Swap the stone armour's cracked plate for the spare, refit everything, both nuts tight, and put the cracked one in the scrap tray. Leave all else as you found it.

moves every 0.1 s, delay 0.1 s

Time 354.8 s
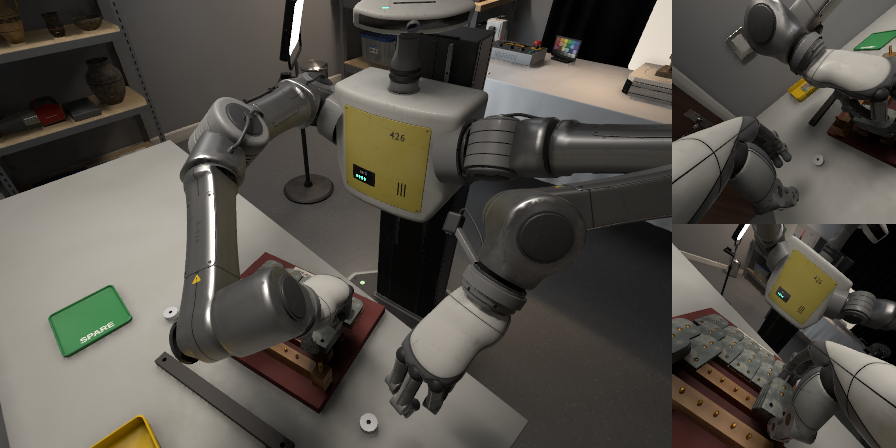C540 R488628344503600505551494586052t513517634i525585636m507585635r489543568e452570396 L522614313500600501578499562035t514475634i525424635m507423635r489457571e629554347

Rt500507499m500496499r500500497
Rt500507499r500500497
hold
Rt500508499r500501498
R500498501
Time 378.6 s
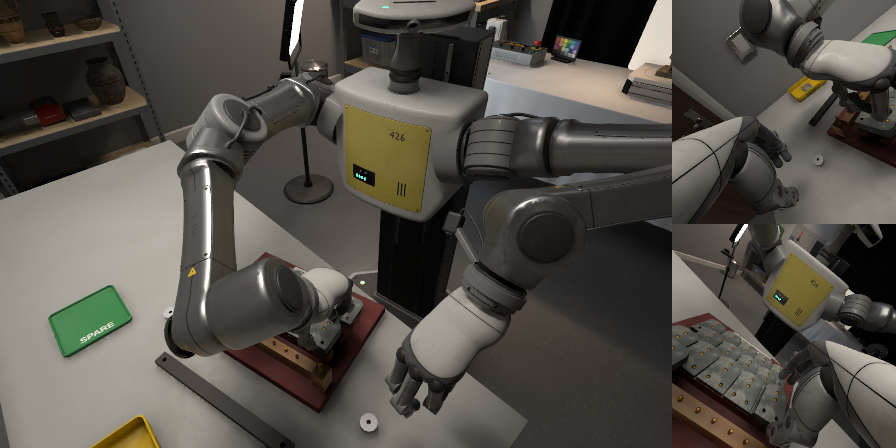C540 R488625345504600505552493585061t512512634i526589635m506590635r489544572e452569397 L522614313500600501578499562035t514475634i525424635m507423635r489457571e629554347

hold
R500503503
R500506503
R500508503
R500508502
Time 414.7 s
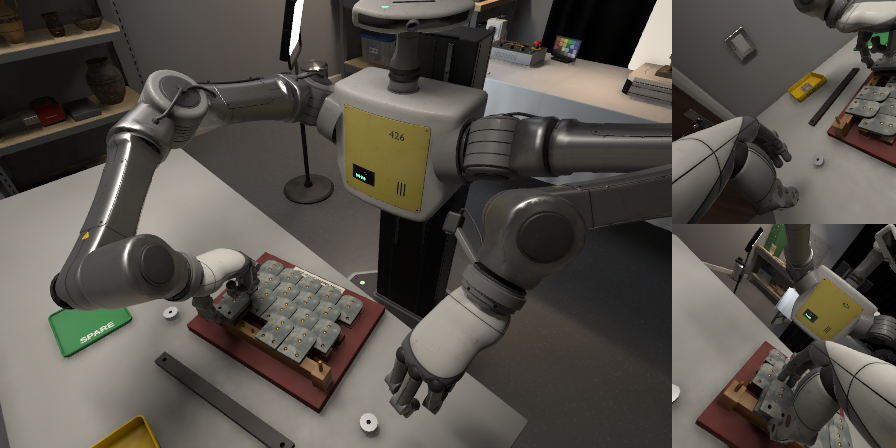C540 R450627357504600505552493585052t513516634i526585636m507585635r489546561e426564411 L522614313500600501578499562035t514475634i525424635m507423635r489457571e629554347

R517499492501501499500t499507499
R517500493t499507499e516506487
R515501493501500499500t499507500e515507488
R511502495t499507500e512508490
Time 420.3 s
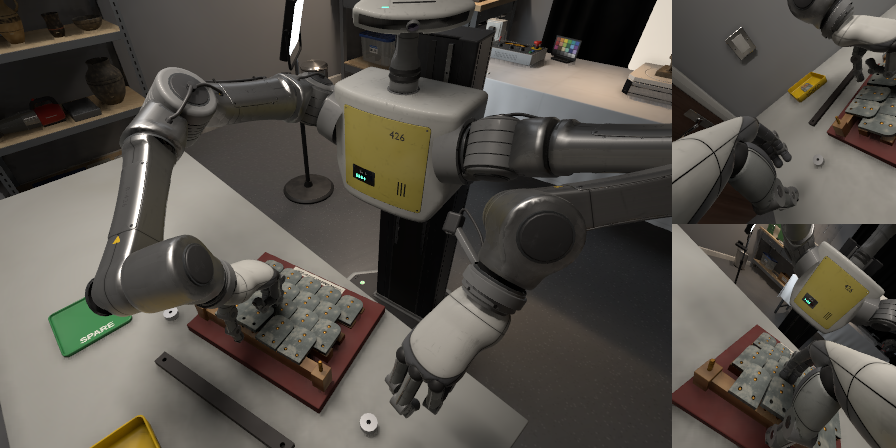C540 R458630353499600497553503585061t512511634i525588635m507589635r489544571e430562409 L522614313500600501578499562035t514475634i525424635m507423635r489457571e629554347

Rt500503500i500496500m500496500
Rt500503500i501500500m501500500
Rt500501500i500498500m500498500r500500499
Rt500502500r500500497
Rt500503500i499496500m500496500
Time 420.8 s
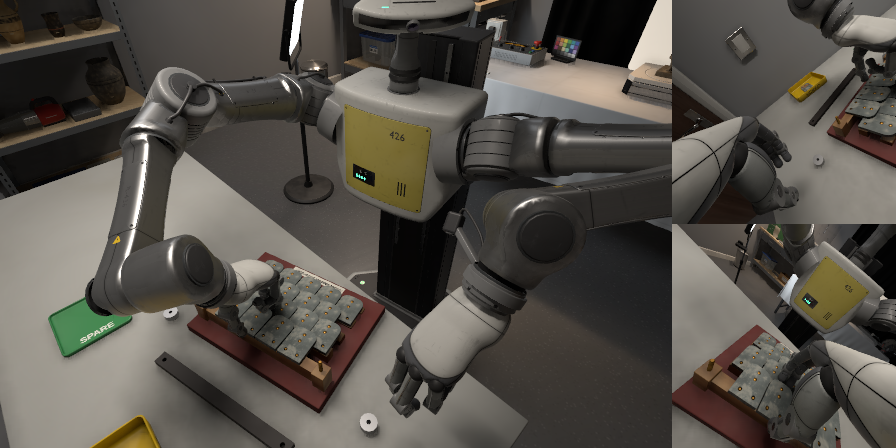C540 R459630353499600497553503585051t513517634i526585635m507585636r489544570e430562409 L522614313500600501578499562035t514475634i525424635m507423635r489457571e629554347

Rt500503499m500496499r500500497
Rt500503499r500501497
hold
Rt500502500
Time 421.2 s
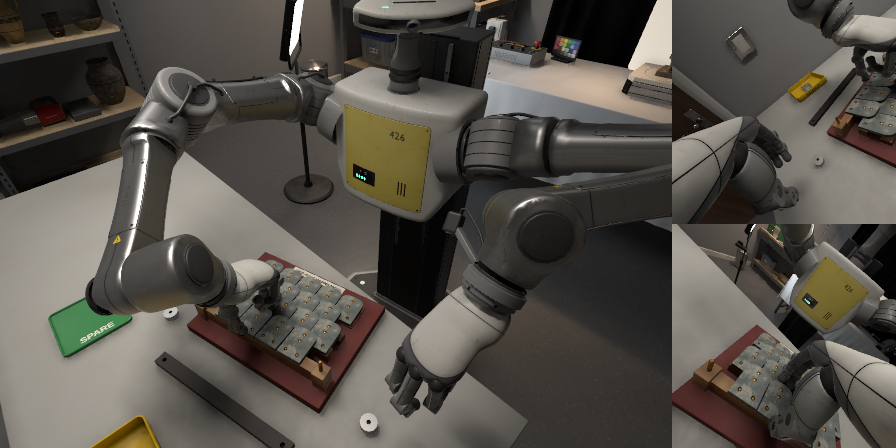C540 R459630353499600497553503585047t514520634i525584636m507583635r489545566e430562409 L522614313500600501578499562035t514475634i525424635m507423635r489457571e629554347

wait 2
Rt499500500m500498500
hold
Rt500499500i500498500r500500501
Rm500499500
Rt499498500i500499500m499500500r500499502
Rt499496500i500502500m500503500r500499503
Rt499495500i500504500m500505500r500499504
Rt499496500i500504500m500505500
Ri500503500m500503500
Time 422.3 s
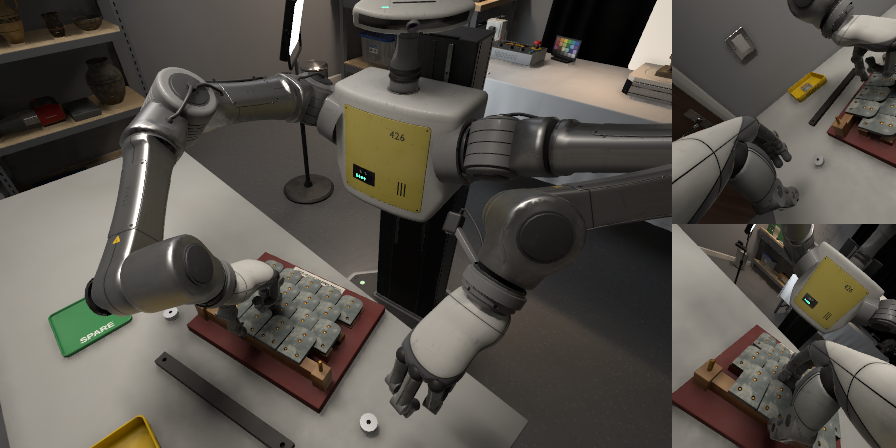C540 R458630353499600497553503585055t513515634i525587636m507587635r489543570e430562409 L522614313500600501578499562035t514475634i525424635m507423635r489457571e629554347

hold
hold
R499488502500497501500
R498478502500494501500 L499499502501500499500
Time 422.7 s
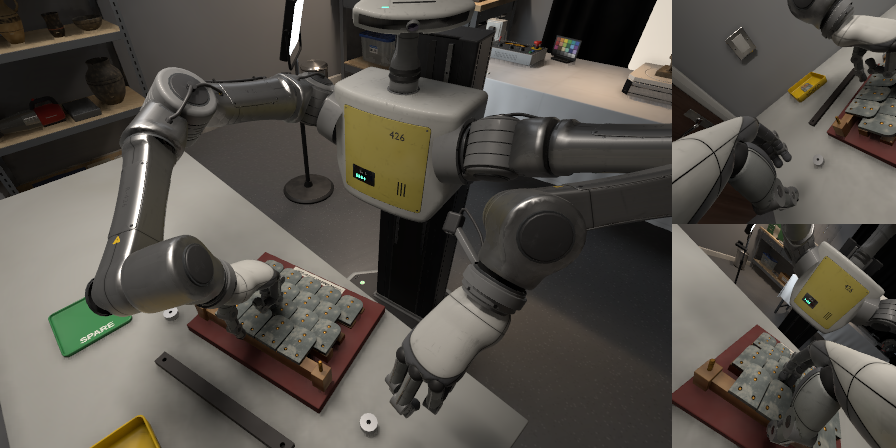C540 R458628353499600497552503586059t513514634i525589636m507589635r489543571e430561409 L522614313500600501578499562035t514475634i525424635m507423635r489457571e629554347

R497478503500488501500
R495486503501483500500 L500498502
R494492502501481500500
R494494502501481500500
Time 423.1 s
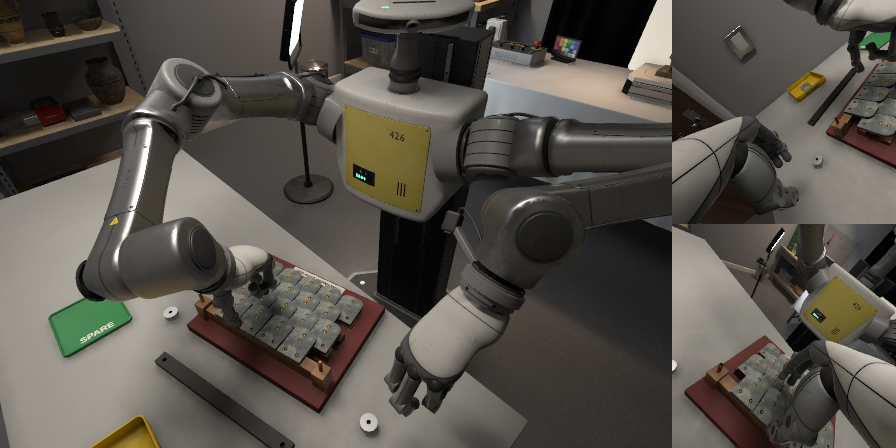C540 R456622353500600497532503595059t513514634i525589636m507589635r489543571e434558408 L522614314501600502578498562035t514475634i525424635m507423635r489457571e629554347

R494495502500481501500
R494496502500481501500
R494497503500480501500e511494496
R494498503501480501500e513490497
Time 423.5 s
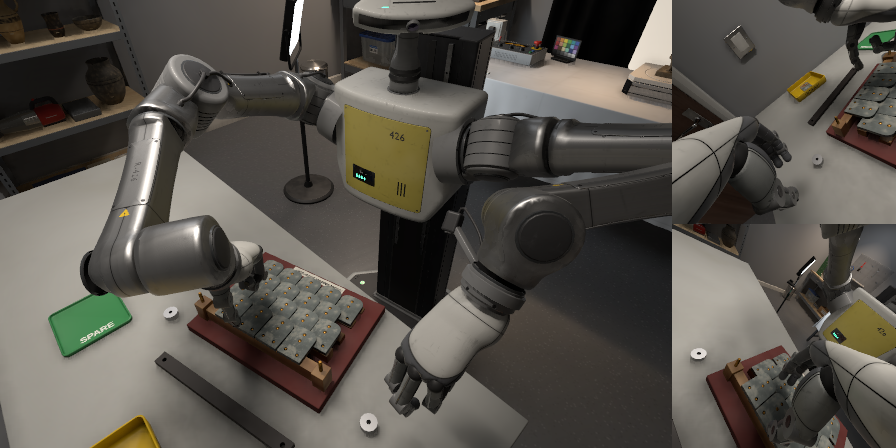C540 R454621353500600497505503600059t513514634i525589636m507589635r489543571e437556408 L522614314501600502578498562035t514475634i525424635m507423635r489457571e629554347

R494497503501481501500e514487498
R494497502500481500500e511489499
R494497502500481500500
R494498503500481500500t500501500i500499500m500499500
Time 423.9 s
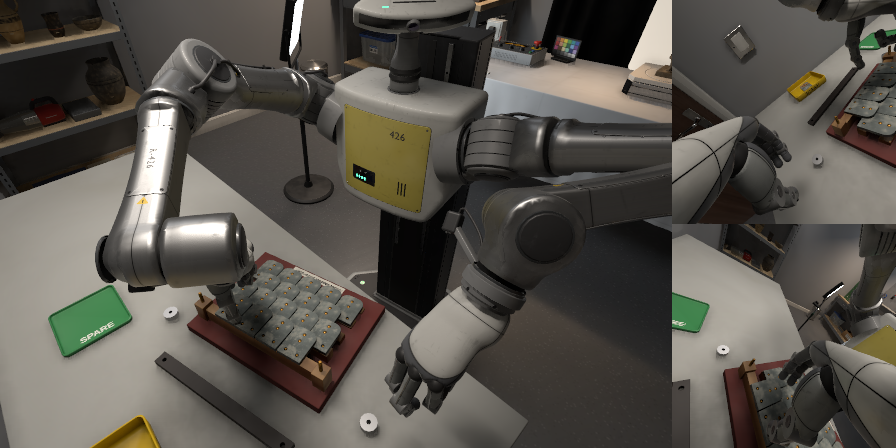C540 R451620353501600498477502597059t513514634i525589636m507589635r489543571e440550408 L522614314501600502578498562035t514475634i525424635m507423635r489457571e629554347

R494497502500481501500
R493498501500481501500t500502500m500498500
R493498501500481501500t500502500m500499500
R493498501500481500500t500505500i500498500m500498500r500500498
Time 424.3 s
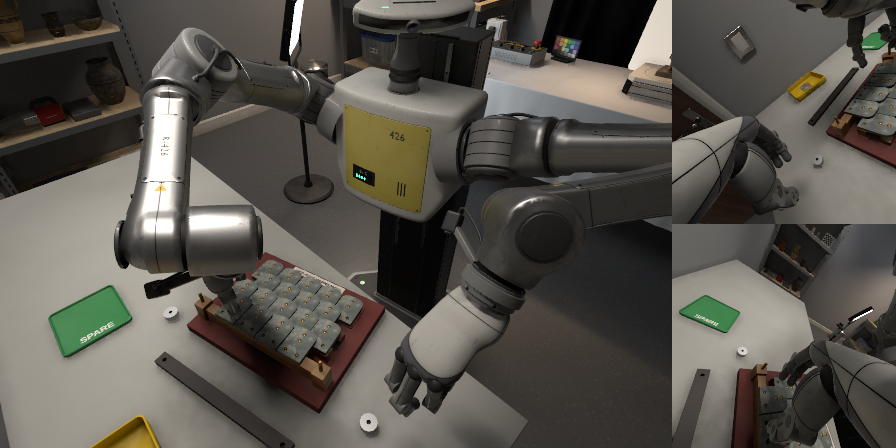C540 R448619353500600499452501587056t513515634i525588636m507587635r489543571e441547410 L522614314501600502578498562035t514475634i525424635m507423635r489457571e629554347

R493499501501481500500t500501500i500497500m500498500r500500501
R493499500501481501500t500503500r500501500
R493499500500481501500t500501500r500500501
R493499499500481500500i500499500m500499500
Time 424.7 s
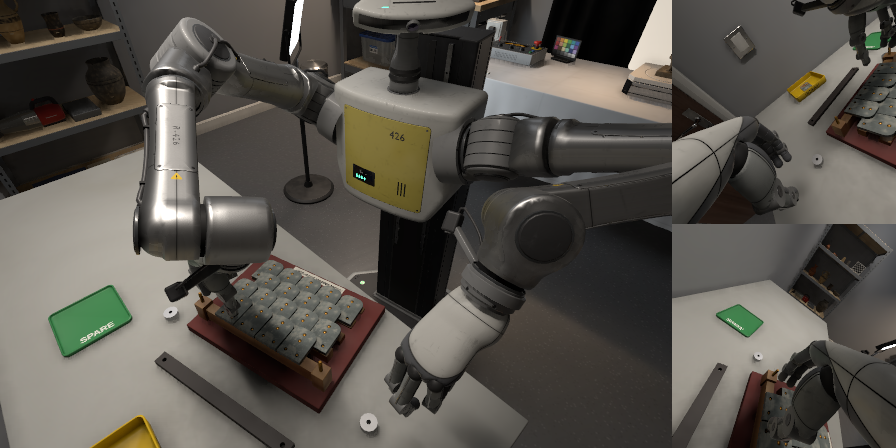C540 R446619352500600500429500571051t513518634i525585636m507585635r489544571e440544412 L522614314501600502578498562035t514475634i525424635m507423635r489457571e629554347

R493499499500481500500t500504500i500497500m500498500r500500498
R493499498500481500500t500502500i500496500m500497500r500500501e499492505
R492499497500481500500i500498500m500499500r500500501
R492500497499481501500t500503500i500497500m500498500r500500499
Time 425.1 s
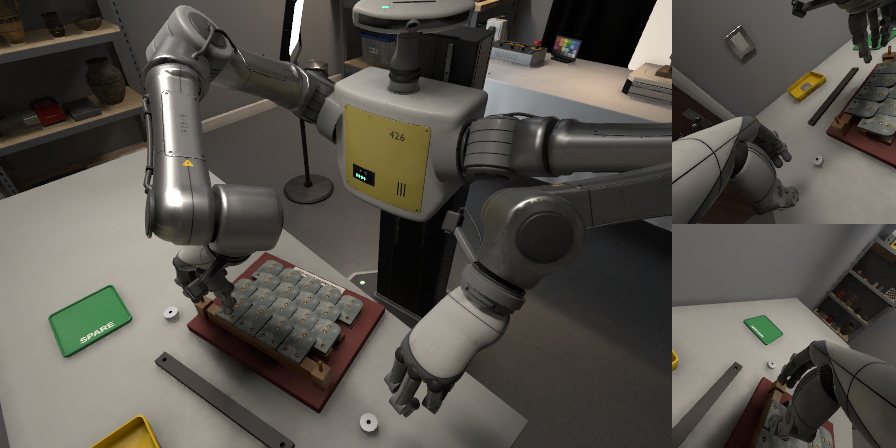C540 R443619351501600501413500549045t514521634i525582636m507583635r489543571e439540415 L522614314501600502578498562035t514475634i525424635m507423635r489457571e629553347

R492501496499481501500t500501500m500497500r499500500
R492500496500481500500t500502500m500498500r499500500
R492500496500481500500t500504500i500497500m500498500r500500499
R491501495500480500500t500502500m500498500r501500501 L497499501
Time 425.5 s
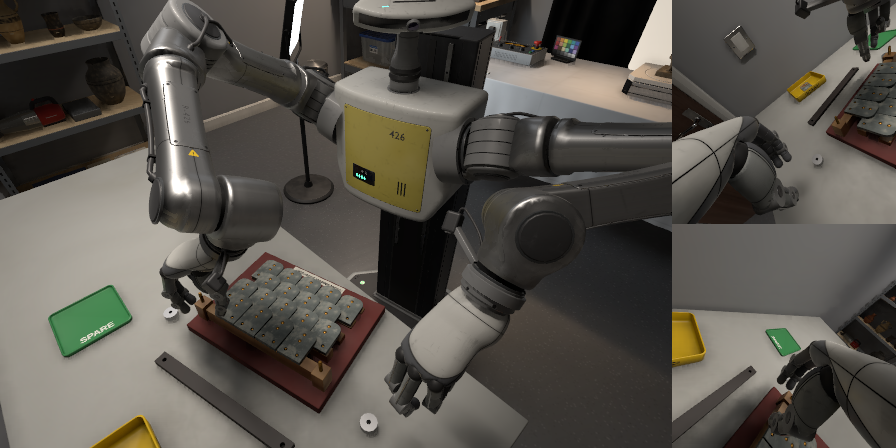C540 R440620348500600501403500523040t514523634i525579636m507580635r489544571e436538418 L522614314501600502578498562035t514475634i525424635m507423635r489457571e629553347

R491501494500481500500m500499500r501500501 L484500499499497500500
R491502494500481500500t500503499i500497499m500497499r500500499 L470502496499494500500m500501500
R490502494499481500500t500501500i500499500m500498500r499500500 L462503495500493500500e457479482
R490501495499481500500t500502500i500498500m500499500 L461503495500492500500e455480484
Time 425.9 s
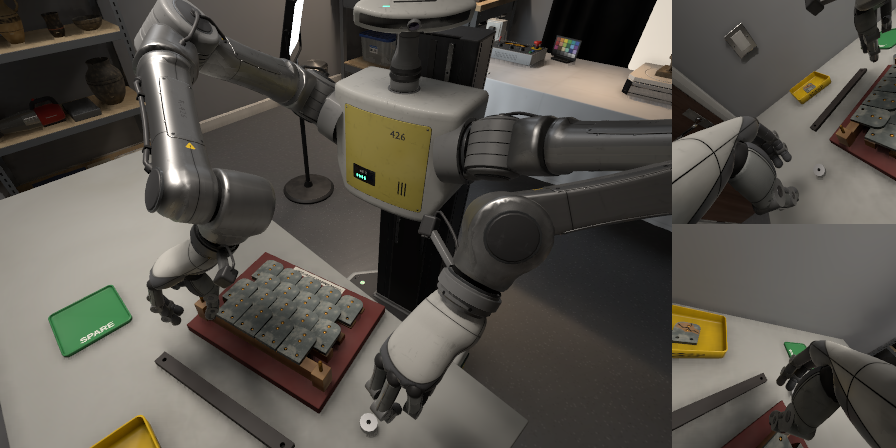C540 R436621345500600501400500495034t515526634i525576635m507577635r489544570e431538422 L512615312502600502574498567035t514475634i525424635m507424635r489457571e617548342

R491500496499481500500t500502500i500498500r500500499 L463502497499492500500e456484485
R492501496500481500500t500499500i501500500r501500501 L464504498499492501500e456488486
R491502495500481500500i500501500m500498500 L464506499499493501500
R491503495500481500500r500500501 L465508500500493500500
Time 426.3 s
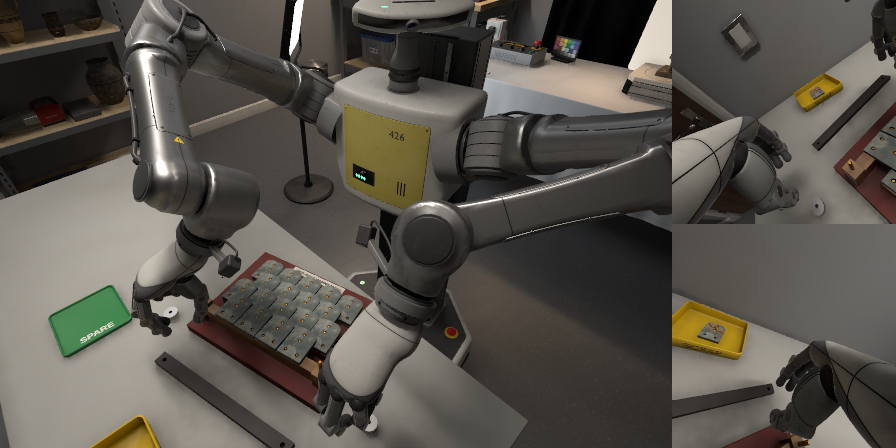C540 R433622342499600502405500468034t515526634i526575635m507577635r490543571e426538426 L497617310501600502566498575035t514475634i525424635m507424635r489457571e600542336

R491503495499481500500 L466509502500494500500
R492503495499481500500 L467510504499494501500
R493504496500481500500 L468510505499494501500
R493504496500481500500e485508510 L469510504499494500500
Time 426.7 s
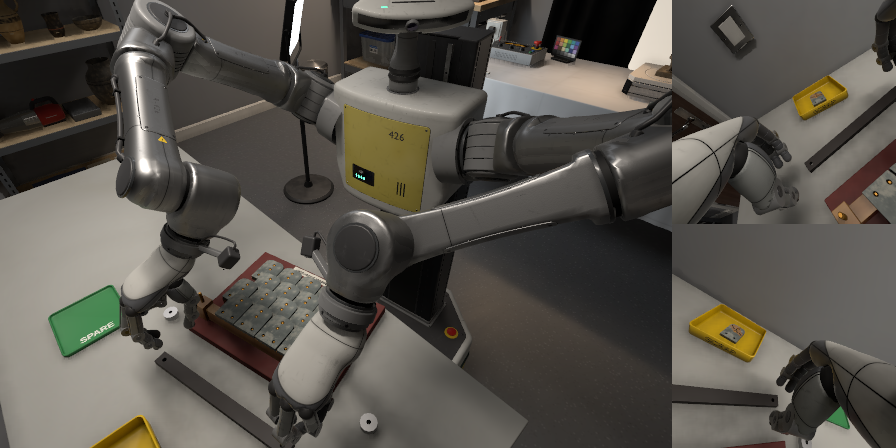C540 R429624340498600502418499443034t514525634i525576635m507576635r489544571e419541431 L483622311501600502559498581035t514475634i525424635m507424635r489457571e583541332

R494506496499481499500e485509509 L471512504500494500500
R494507497499481499500 L475516504500495500500
R496511497499481500500 L482519504499497501500
R496516498500482500500 L488521503499498501500e480511495
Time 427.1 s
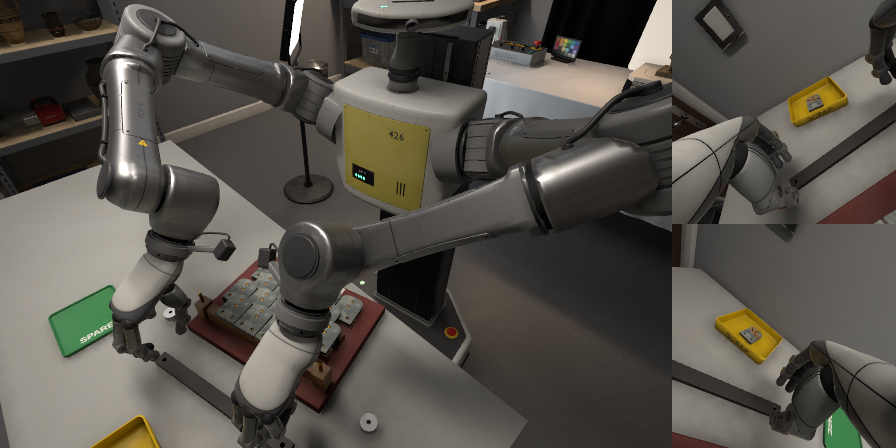C540 R427627338498600501437500423034t514525634i525576635m507576635r489544571e413544434 L472628312502600502554498584035t514475634i525424635m507424635r489457571e569543330

R498522499500487500500 L495522502e485512495
R498526500500493499500 L498521501e490512494
R500518501499497499500 L500513501
R500507501
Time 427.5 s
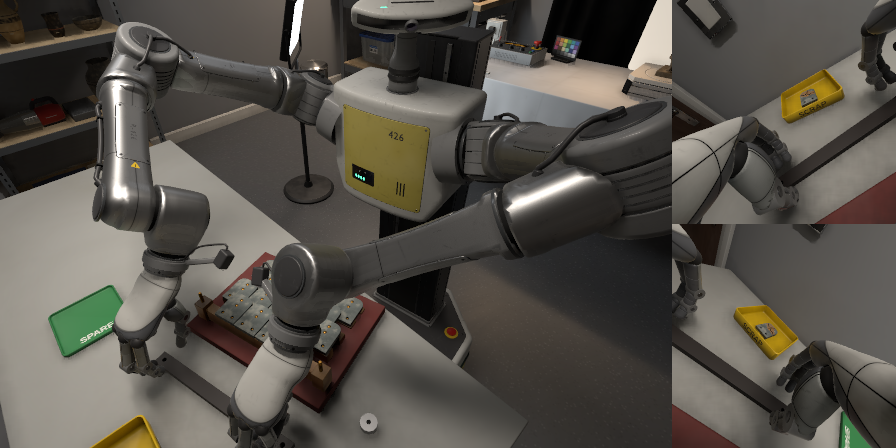C540 R427637337499600501448500415034t514525634i525576635m507576635r489544571e410551434 L471637312501600502553498585035t514475634i525424635m507424635r489457571e565547328

hold
L501498502
hold
hold
R500499500
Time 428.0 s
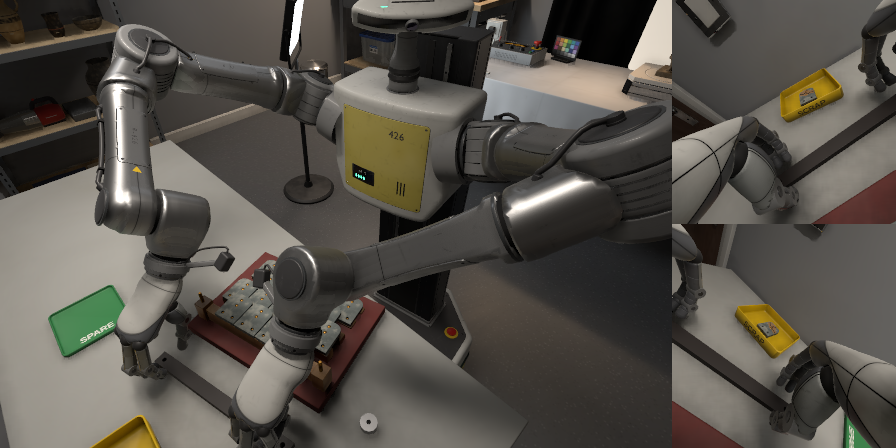C540 R426637337499600500447500415034t514525634i525576635m507576635r489544571e409551434 L471637312501600501553498585035t514475634i525424635m507424635r489457571e566547328

hold
R500499500
hold
hold
